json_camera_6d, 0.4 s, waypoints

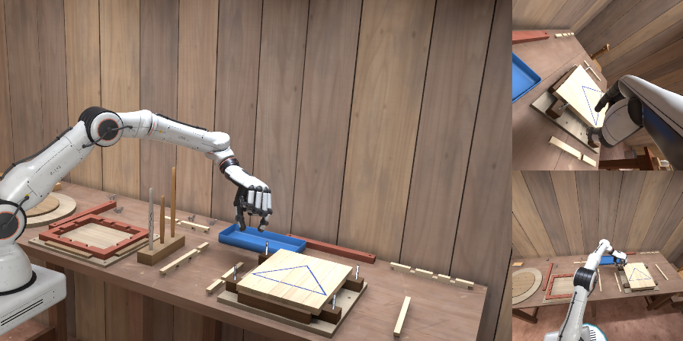R -12 174 1697, -4 99 -11, 89 -1 -46, 24, tips 21 34 176, 22 97 178, 9 61 105, -14 57 94, -30 56 85. Base. Camera 790, 6 -96 -27
{"arm": {"position": [-0.012, 0.174, 1.697], "rotation": [0.459, 0.114, 0.881, 0.887, -0.011, -0.461], "gripper": 0.024, "thumb": [0.021, 0.034, 0.176], "index": [0.022, 0.097, 0.178], "middle": [0.009, 0.061, 0.105], "ring": [-0.014, 0.057, 0.094], "little": [-0.030, 0.056, 0.085]}, "base": [0.000, 0.000, 0.000]}

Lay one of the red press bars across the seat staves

{"arm": {"position": [-0.071, 0.156, 1.782], "rotation": [0.465, 0.049, 0.884, 0.885, 0.013, -0.466], "gripper": 0.019, "thumb": [0.021, 0.036, 0.177], "index": [0.022, 0.097, 0.178], "middle": [0.009, 0.061, 0.106], "ring": [-0.014, 0.058, 0.094], "little": [-0.030, 0.056, 0.084]}, "base": [0.000, 0.000, 0.000]}
